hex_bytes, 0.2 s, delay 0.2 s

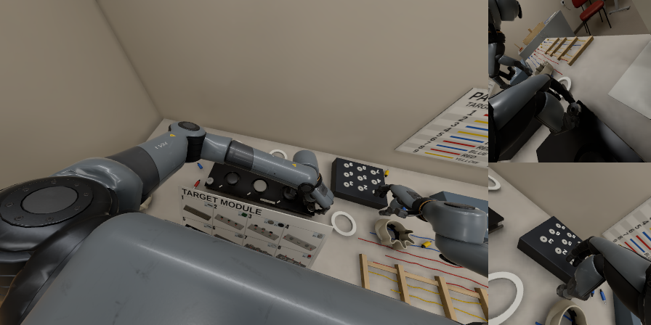R 499 579 196, -1 100 0, 27 0 96, 52, tips 17 12 124, 27 81 124, 6 81 125, -13 40 67. L 265 623 198, 0 100 1, -83 -1 55, 14, tips 17 -24 123, 25 -65 125, 6 -45 64, -14 -43 56. Base. Head 17 57. Camera 686, 0 84 54, 100 0 0

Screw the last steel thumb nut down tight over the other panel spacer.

8008008008008008007698008008008008008008008008008008008008107F980A7ED8109C8FFF800800800800800800800800800800800800800800800800800
